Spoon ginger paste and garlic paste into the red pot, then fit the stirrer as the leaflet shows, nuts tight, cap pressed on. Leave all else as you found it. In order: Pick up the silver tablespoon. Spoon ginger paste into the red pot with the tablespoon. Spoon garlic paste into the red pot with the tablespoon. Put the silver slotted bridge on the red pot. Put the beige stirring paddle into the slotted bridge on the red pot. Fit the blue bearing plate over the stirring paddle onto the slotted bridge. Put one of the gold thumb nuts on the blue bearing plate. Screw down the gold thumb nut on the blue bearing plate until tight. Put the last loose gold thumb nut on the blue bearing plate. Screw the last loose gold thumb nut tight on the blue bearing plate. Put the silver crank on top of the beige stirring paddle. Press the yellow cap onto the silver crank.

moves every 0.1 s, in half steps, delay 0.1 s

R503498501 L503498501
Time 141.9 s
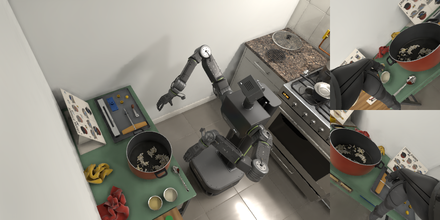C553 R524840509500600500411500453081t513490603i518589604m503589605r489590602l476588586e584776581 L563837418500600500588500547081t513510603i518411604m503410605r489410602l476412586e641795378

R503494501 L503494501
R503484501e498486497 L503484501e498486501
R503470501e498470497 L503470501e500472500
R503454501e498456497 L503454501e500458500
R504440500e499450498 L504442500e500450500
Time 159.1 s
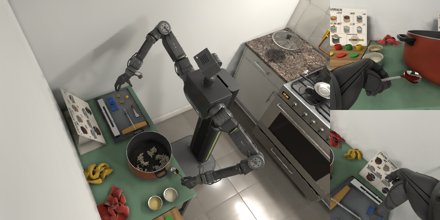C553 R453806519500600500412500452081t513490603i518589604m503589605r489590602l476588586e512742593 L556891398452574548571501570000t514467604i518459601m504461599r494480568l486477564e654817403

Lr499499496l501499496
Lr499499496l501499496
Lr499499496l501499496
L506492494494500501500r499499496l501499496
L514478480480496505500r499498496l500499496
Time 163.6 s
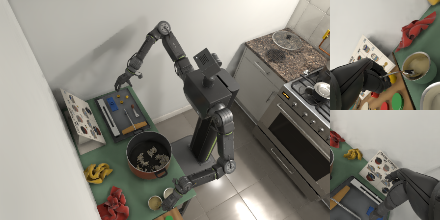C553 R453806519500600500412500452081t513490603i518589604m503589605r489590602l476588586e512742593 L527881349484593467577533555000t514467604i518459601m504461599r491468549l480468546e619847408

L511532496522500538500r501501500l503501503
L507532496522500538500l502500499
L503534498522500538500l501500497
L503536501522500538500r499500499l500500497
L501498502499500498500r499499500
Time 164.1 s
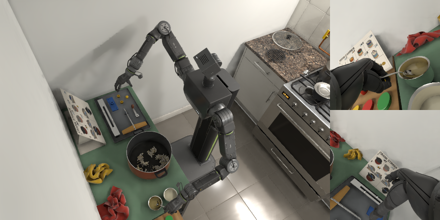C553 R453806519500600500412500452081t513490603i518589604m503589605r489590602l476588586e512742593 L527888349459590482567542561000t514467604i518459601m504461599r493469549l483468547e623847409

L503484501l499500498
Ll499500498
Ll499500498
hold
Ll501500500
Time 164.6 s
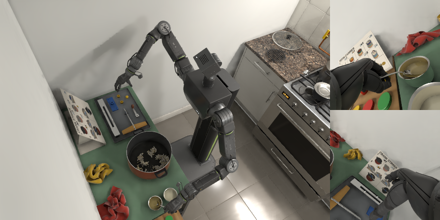C553 R453806519500600500412500452081t513490603i518589604m503589605r489590602l476588586e512742593 L527887349462591481568541560000t514467604i518459601m504461599r492468549l481468544e623847410

Ll502499502
Lr499499499l503499503
Ll502499504
L502504503502500508500
L504512502506500515500r500501500l501500501
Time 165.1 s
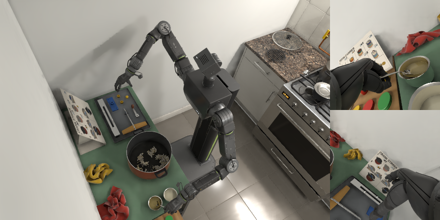C553 R453806519500600500412500452081t513490603i518589604m503589605r489590602l476588586e512742593 L527887349462590481568541560000t514467604i518459601m504461599r491468549l483468547e623847410

L505522504512500525500i499507496l500501499
L504526502518500531500l499501497
L503528501520500535500i499506496l498501495
L503526498521498536500i499506497l497500495
L505522497522498538500r500499499l499499497
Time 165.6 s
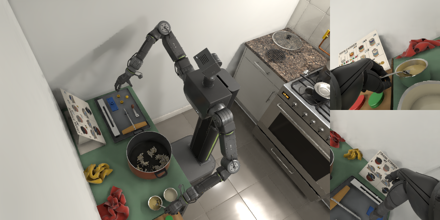C553 R453806519500600500412500452081t513490603i518589604m503589605r489590602l476588586e512742593 L527892349445583490560547565000t514467604i518460600m504461599r492469549l481469544e625845407

L507518496523498540500l501499500
L509510495523500540500r500498500l503499503
L508504498525500539500l503499506
L507494500523502535500l503499506
L503484501520502530500
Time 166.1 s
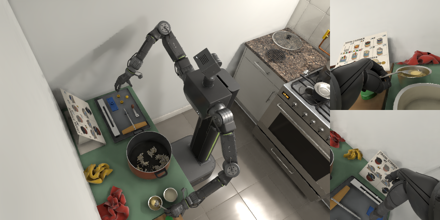C553 R453806519500600500412500452081t513490603i518589604m503589605r489590602l476588586e512742593 L527894349424565503545550574000t514467604i518460601m504461599r492467549l483468547e622837398

L504464500510500517500i499506496r500501500l500501498
L506446499502500503500i499511493l498501495
L507450500i498512492l498500494
L505468501i499510493r500501499l497500495
Li500506496l499500497
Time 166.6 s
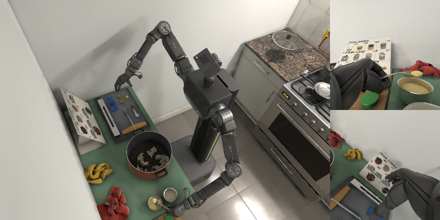C553 R453806519500600500412500452081t513490603i518589604m503589605r489590602l476588586e512742593 L528886349419558506541549577000t513468604i517461600m504462599r492469550l481468544e625833396

Li500505497l501500500
Li500504498r499499499l503500504
Lr499498500l503500506
L501496502r499497501l503499506
hold
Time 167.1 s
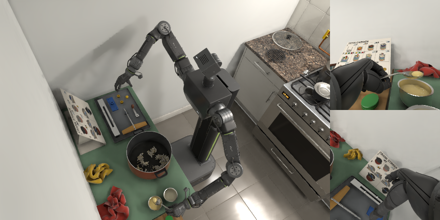C553 R453806519500600500412500452081t513490603i518589604m503589605r489590602l476588586e512742593 L528886349419558506541549577000t514467604i518460600m504462599r491468549l482469546e625833396

Li499506496r501501500l500499498
Li499510493l498500496
Li499512492r501502499l498500494
Li500509494r500502499l497500495
Li500506497r500501498l499500497
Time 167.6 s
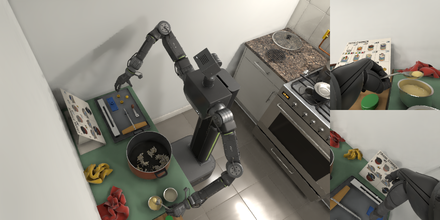C553 R453806519500600500412500452081t513490603i518589604m503589605r489590602l476588586e512742593 L528886349419558506541549577000t513468604i517461599m504462599r492469549l481468543e625832396

Li499504498r499500499l501501501
Li499504498r499498500l504500505
Lr499497501l503500506
Lr500496502l503499506
Lr501500500l500499500
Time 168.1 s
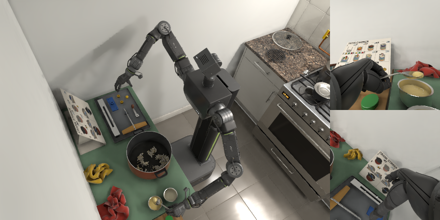C553 R453806519500600500412500452081t513490603i518589604m503589605r489590602l476588586e512742593 L528886349419558506541549577000t513467604i518460600m504462599r491468549l483469546e625832396

Li499507496
Li499511493r501503498l498499496
L505486513497500499500i499510494r500503498l498500496
L510466533496504498500i501506496
L512442553497506495500i500504497r499500499l500501499
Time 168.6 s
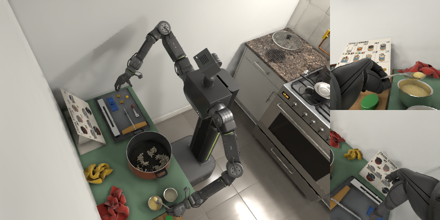C553 R453806519500600500412500452081t513490603i518589604m503589605r489590602l476588586e512742593 L528885350419559506541549576000t513468604i517462600m504462599r492470548l481468544e626832396

L511424567496508493500
L511414575496508493500
L512412576494510494500
L511418575494510494500e541556587
L503426574496510493500e517560582
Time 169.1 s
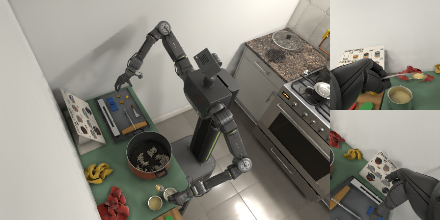C553 R453806519500600500412500452081t513490603i518589604m503589605r489590602l476588586e512742593 L530869363423563508548549572000t513467604i517460600m504461599r491470548l481469543e640835405

L489438573498510489500
L471450574501510486500
L457462578503508482500
L446472582505508481500
L443478581505508481500
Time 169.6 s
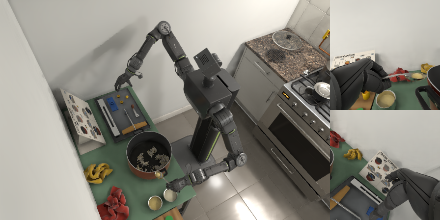C553 R453806519500600500412500452081t513490603i518589604m503589605r489590602l476588586e512742593 L526859380430571513558544569000t513467604i517460600m504461599r491470548l481469543e638848420

L450480577506508483500
L460482567507506484500i500505498r500498502l502499503
L468488553507504484500r500496503l503499505
L474492543508500482500r500495503l503499506
L475496537510498481500i498506496r500496502l502499506
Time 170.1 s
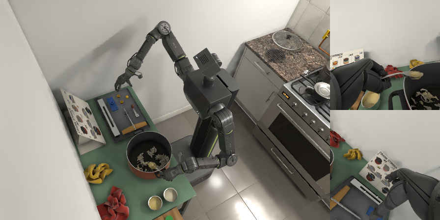C553 R453806519500600500412500452081t513490603i518589604m503589605r489590602l476588586e512742593 L517856394441578519566533568000t513467604i519461600m504461599r492468550l483468547e627855424

L477498536512494477500i498510493r500498500l501499503
L477502536515492473500i499512492r500500498l500500498
L477504536516490468500
L479506535517488465500e430494474
L474500538519488464500i500506497r499503499l499501496e445454412
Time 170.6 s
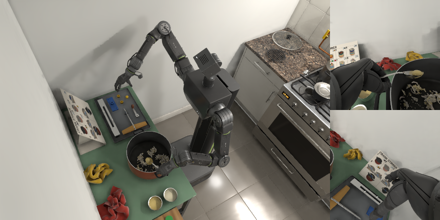C553 R453806519500600500412500452081t513490603i518589604m503589605r489590602l476588586e512742593 L512856402456586524566513574000t513468604i517462599m504462599r492466550l483468548e614857423

L475500537520488463500i500509495r499505499l498501495e464388336
L484506528519484461500i500511494r499505498l497500495e468340308
L495514515518482462500r499504498l498500496e463330335
L500514507517482465500i500506496r500500499l500500499e450346381
L497510511518484467500i500504498r501496500l502500503e442366418
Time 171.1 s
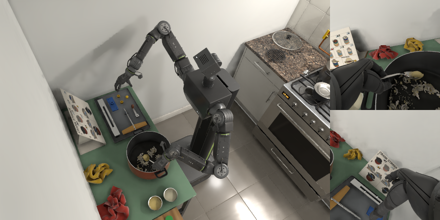C553 R453806519500600500412500452081t513490603i518589604m503589605r489590602l476588586e512742593 L508858410477592532558487580000t513469604i517463600m504462599r491472548l480469542e604837396

L495506515517486469500i500503498r502494503l504500506e436386445
L493506516517486469500i500505497r502494503l503500506e433402464
L491506517517486469500i499507494r501494502l503499506e432416479
L488504519517486469500e430424490
L487504521516486468500e427434498
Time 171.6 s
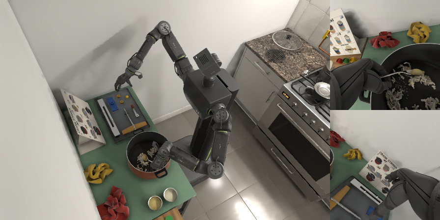C553 R453806519500600500412500452081t513490603i518589604m503589605r489590602l476588586e512742593 L506861413494591541544466583000t513467604i518461599m504461599r493465550l484469550e591813384

L487504521516486468500i499507497r498505498l497501494e429442504
L487506521516486468500i499509496r498506497l498501494e433450511
L489506520515486470500r498506497e435454514
L489506520515488470500i501511494r497504498l499500498e433460520
L489508520515488470500i500512492r499500501e437464522
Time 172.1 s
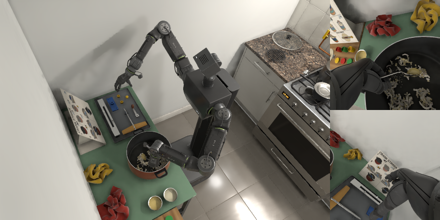C553 R453806519500600500412500452081t513490603i518589604m503589605r489590602l476588586e512742593 L504862418510585551525448582000t513468604i516462600m504461599r491471548l482469545e576801385

L487508521515488470500r500498501e435468528
L487508521515486470500i499512492r501497502e437470531
L489506518511488475500i498512491e447476528
L494502510r501498501
Lr501498501
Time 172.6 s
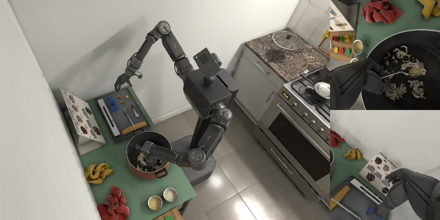C553 R453806520500600500412500452081t513490603i518589604m503589605r489590602l476588586e512742593 L501864423522576561505437577000t513469605i517464599m504462599r491469549l481469544e564794390

Li498512491r501497501
Li499512491
hold
hold
hold
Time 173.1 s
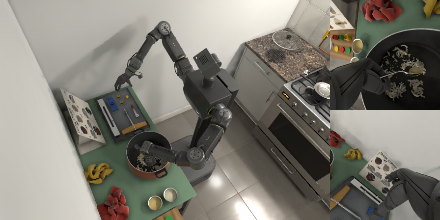C553 R453806519500600500412500452081t513490603i518589604m503589605r489590602l476588586e513742593 L501864423523576561504437577000t513470605i517464599m504462599r493467550l481469544e562793391

hold
hold
hold
hold
hold
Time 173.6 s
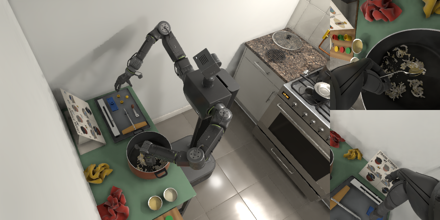C553 R453806520500600500412500452081t513490603i518589604m503589605r489590602l476588586e513742593 L501864423523576561504437577000t513470605i517464599m504462599r493467550l481469544e562793391

hold
hold
hold
hold
hold
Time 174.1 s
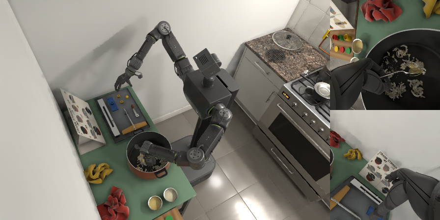C553 R453806520500600500412500452081t513490603i518589604m503589605r489590602l476588586e513742593 L501864423523576561504437577000t513470605i517464599m504462599r493467550l481469544e562793391

hold
hold
hold
hold
hold
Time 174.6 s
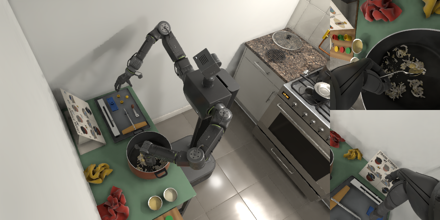C553 R453806520500600500412500452081t513490603i518589604m503589605r489590602l476588586e513742593 L501864423523576561504437577000t513470605i517464599m504462599r493467550l481469544e562793391

hold
hold
hold
hold
hold
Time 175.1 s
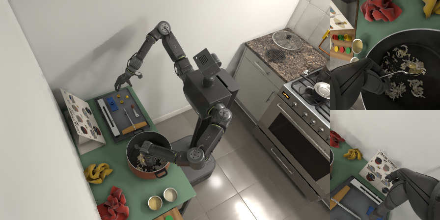C553 R453806520500600500412500452081t513490603i518589604m503589605r489590602l476588586e513742593 L501864423523576561504437577000t513470605i517464599m504462599r493467550l481469544e562793391

hold
hold
hold
hold
hold
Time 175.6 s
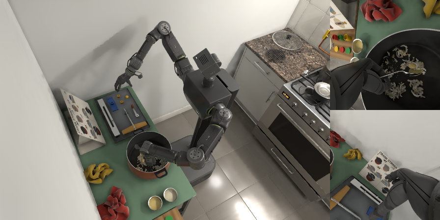C553 R453806520500600500412500452081t513490603i518589604m503589605r489590602l476588586e513742593 L501864423523576561504437577000t513470605i517464599m504462599r493467550l481469544e562793391

hold
hold
hold
hold
hold
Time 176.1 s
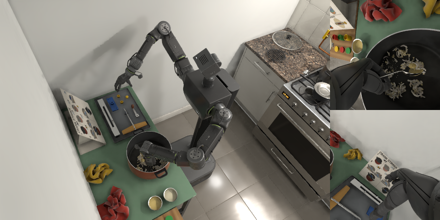C553 R453806520500600500412500452081t513490603i518589604m503589605r489590602l476588586e513742593 L501864423523576561504437577000t513470605i517464599m504462599r493467550l481469544e562793391

hold
hold
hold
hold
hold
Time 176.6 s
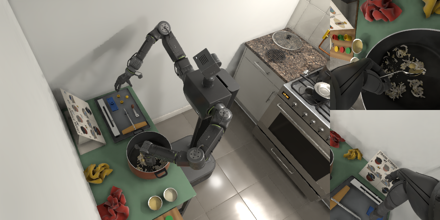C553 R453806520500600500412500452081t513490603i518589604m503589605r489590602l476588586e513742593 L501864423523576561504437577000t513470605i517464599m504462599r493467550l481469544e562793391

hold
hold
hold
hold
hold
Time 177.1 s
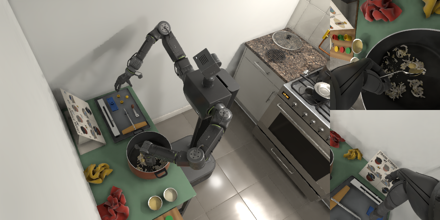C553 R453806520500600500412500452081t513490603i518589604m503589605r489590602l476588586e513742593 L501864423523576561504437577000t513470605i517464599m504462599r493467550l481469544e562793391

hold
hold
hold
hold
hold
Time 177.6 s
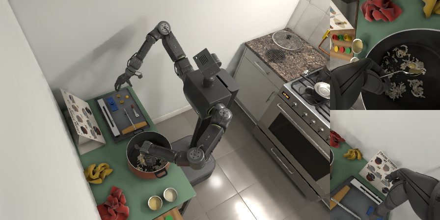C553 R453806520500600500412500452081t513490603i518589604m503589605r489590602l476588586e513742593 L501864423523576561504437577000t513470605i517464599m504462599r493467550l481469544e562793391

hold
hold
hold
hold
hold
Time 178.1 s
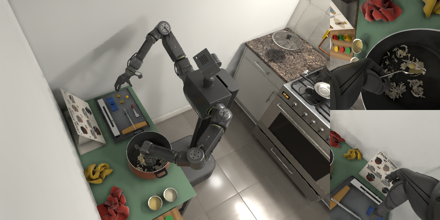C553 R453806520500600500412500452081t513490603i518589604m503589605r489590602l476588586e513742593 L501864423523576561504437577000t513470605i517464599m504462599r493467550l481469544e562793391

hold
hold
hold
hold
hold
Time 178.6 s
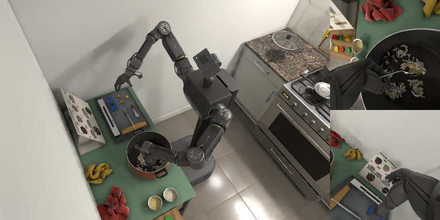C553 R453806520500600500412500452081t513490603i518589604m503589605r489590602l476588586e513742593 L501864423523576561504437577000t513470605i517464599m504462599r493467550l481469544e562793391

hold
hold
hold
hold
hold
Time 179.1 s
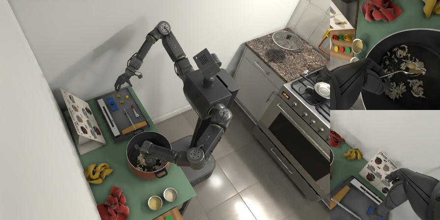C553 R453806520500600500412500452081t513490603i518589604m503589605r489590602l476588586e513742593 L501864423523576561504437577000t513470605i517464599m504462599r493467550l481469544e562793391

hold
hold
hold
hold
hold
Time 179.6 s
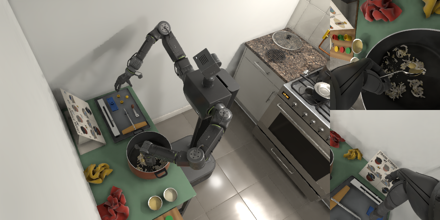C553 R453806520500600500412500452081t513490603i518589604m503589605r489590602l476588586e513742593 L501864423523576561504437577000t513470605i517464599m504462599r493467550l481469544e562793391

hold
hold
hold
hold
hold
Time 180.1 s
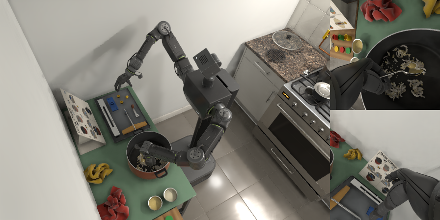C553 R453806520500600500412500452081t513490603i518589604m503589605r489590602l476588586e513742593 L501864423523576561504437577000t513470605i517464599m504462599r493467550l481469544e562793391

hold
hold
hold
hold
hold
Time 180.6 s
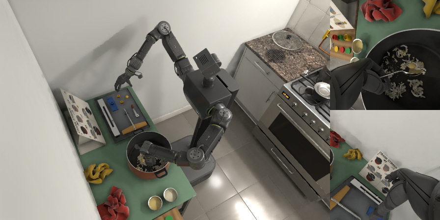C553 R453806520500600500412500452081t513490603i518589604m503589605r489590602l476588586e513742593 L501864423523576561504437577000t513470605i517464599m504462599r493467550l481469544e562793391

hold
hold
hold
hold
hold
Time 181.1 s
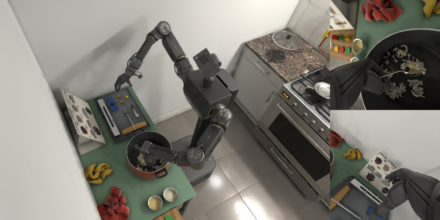C553 R453806520500600500412500452081t513490603i518589604m503589605r489590602l476588586e513742593 L501864423523576561504437577000t513470605i517464599m504462599r493467550l481469544e562793391

hold
hold
hold
hold
hold
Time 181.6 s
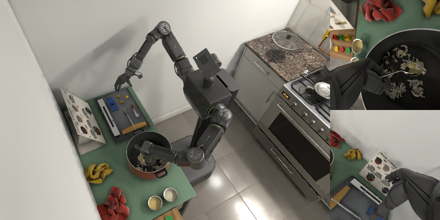C553 R453806520500600500412500452081t513490603i518589604m503589605r489590602l476588586e513742593 L501864423523576561504437577000t513470605i517464599m504462599r493467550l481469544e562793391

hold
hold
L507488489495506512500e513480490
L513476479490510522500e530460480
Re497490495 L519466473486514531500e545444474
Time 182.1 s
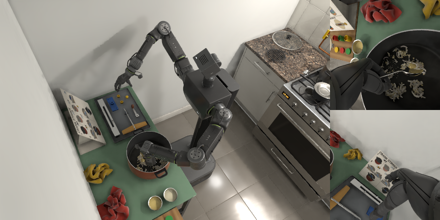C553 R453806520500600500412500452081t513490603i518589604m503589605r489590602l476588586e513742593 L501863422521577560507438578000t513470605i517464599m504462599r493467550l481469544e563793391

L525464474484516532500e550444474
Re496504498 L525466474483518535500e557456474
L524464473482518533500
L522464474483518535500
L522462474484516532500
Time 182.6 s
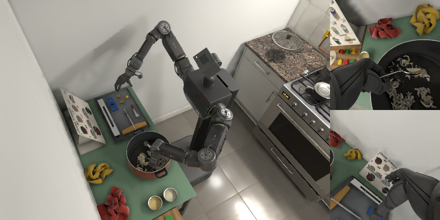C553 R453806520500600500412500452081t513490603i518589604m503589605r489590602l476588586e512742593 L505856416507587548531452582000t513470605i517464599m504462599r493467550l481469544e574782385

L522464474485516534500
L521466472484516532500
L521466472483518535500
L520468475484516532500
L515478482488512523500
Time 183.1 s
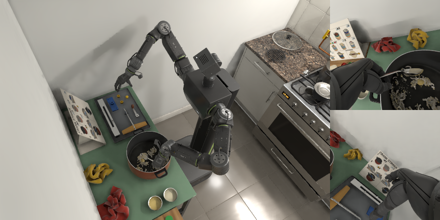C553 R453806519500600500412500452081t513490603i518589604m503589605r489590602l476588586e512742593 L508849410490592538551472582000t513470605i517464599m504462599r493467550l481469544e589781380

L509488492
hold
hold
hold
hold
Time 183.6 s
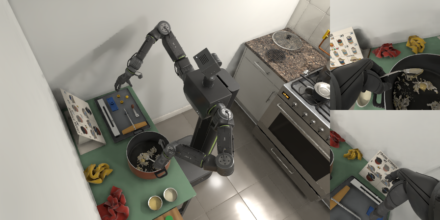C553 R453806519500600500412500452081t513490603i518589604m503589605r489590602l476588586e512742593 L509847408484593534556480580000t513470605i517464599m504462599r493467550l481469544e596782379

hold
hold
hold
L501498502
L498496504498502501500e496508500
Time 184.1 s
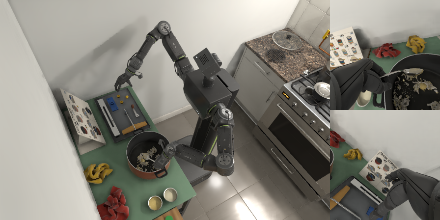C553 R453806519500600500412500452081t513490603i518589604m503589605r489590602l476588586e512742593 L510847408484593534556479580000t513470605i517464599m504462599r493467550l481469544e596782379

L490494510497508502500e491514501
L479492516494516501500e482522501
L470490524491524501500e471528503
L460486530488530503500e464536502
Re496494498 L454482533483534503500e460548507
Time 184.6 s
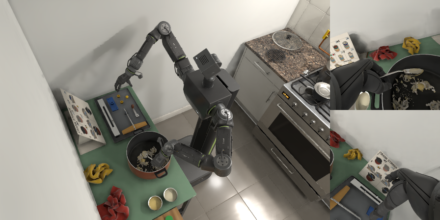C553 R453806519500600500412500452081t513490603i518589604m503589605r489590602l476588586e513743593 L506846411487594532564483575000t513470605i517464599m504462599r493467550l481469544e593785379

L450478529480538505500e459562509
L448474523478538506500e463574512
L451472507475538509500e472586516
L457470485475534512500e483594519
L468474456471528514500e501600522
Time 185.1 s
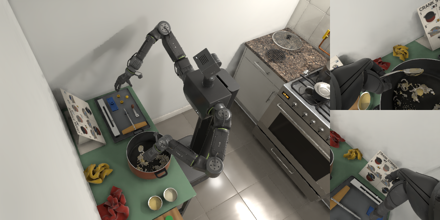C553 R453806520500600500412500452081t513490603i518589604m503589605r489590602l476588586e512742593 L495841415491598520582496557000t513470605i517464599m504462599r493467550l481469544e585797381

L482482425470520515500e521606525
L506496393471512517500e544606525
L531512365471502517500e569602527
L556524348471494517500e588592528
L578534342471488514500e597578532
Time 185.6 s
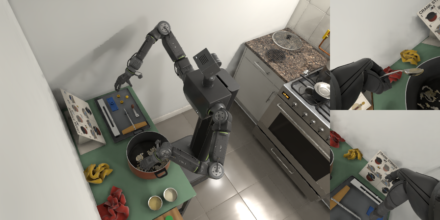C553 R453806520500600500412500452081t513490603i518589604m503589605r489590602l476588586e512742593 L493839395482598502588515545000t513470605i517464599m504462599r493467550l481469544e591819386

L594540350474484510500e600566533
L602540361477482508500e597554537
L604540376479480507500e591544538
L603536390481480506500e582536538
L600532406484482504500e572530537
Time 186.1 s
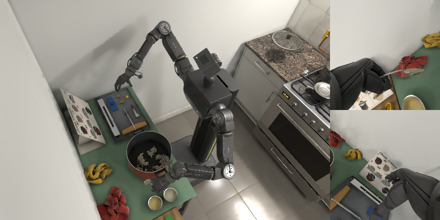C553 R453806519500600500412500452081t513490603i518589604m503589605r489590602l476588586e512742593 L511847364475595483581530551000t513470605i517464599m504462599r493467550l481469544e611832392

L595528420486484503500e560526537
L585522435489486502500e549522534
L568516450492490502500e537516527
L549510465494492501500e524510518
L528504481e513506511
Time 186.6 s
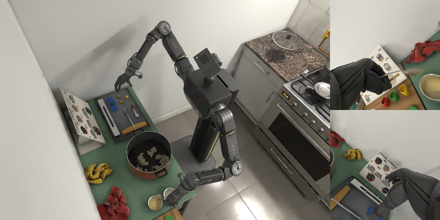C553 R453806519500600500412500452081t513490603i518589604m503589605r489590602l476588586e512742593 L529853348475593474575536556000t513470605i517464599m504462599r493467550l481469544e625837400

hold
hold
hold
hold
L501498502
